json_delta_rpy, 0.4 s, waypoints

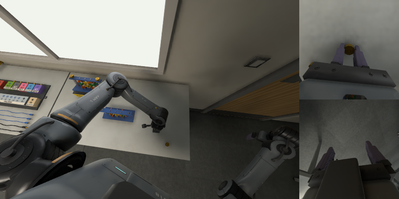R 501 -584 181, -2 -33 -94, -11 -94 33, 94. L 305 20 26, 0 0 -100, 94 34 0, 29. Base. Head 28 69. Camera 209 26 850, 32 17 -93, 46 -89 0

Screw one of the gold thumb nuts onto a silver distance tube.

{"right": {"position": {"x": 0.3, "y": 0.3, "z": 0.0}}, "left": {"position": {"x": -2.9, "y": 53.6, "z": 57.8}, "rotation": {"roll": 0.4, "pitch": 0.2, "yaw": 0.1}, "grip": 0.28}}
